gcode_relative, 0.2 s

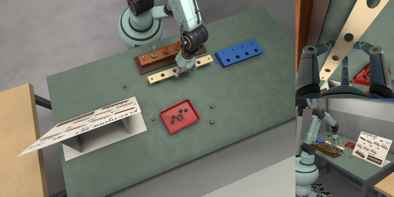R 373 143 54, 0 1 -100, 99 17 0, 50, tips 0 -37 147, 26 16 146, -26 16 146. Base. Camera 716 -91 760, -30 4 -95, 19 98 -2

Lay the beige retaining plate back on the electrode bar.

G91 G1 X-12.1 Y-1.9 Z39.4 A0.0 B0.0 C0.0 S34.6
M100 (index) 1.2 0.0 0.5
M100 (middle) -1.2 -0.9 -0.6
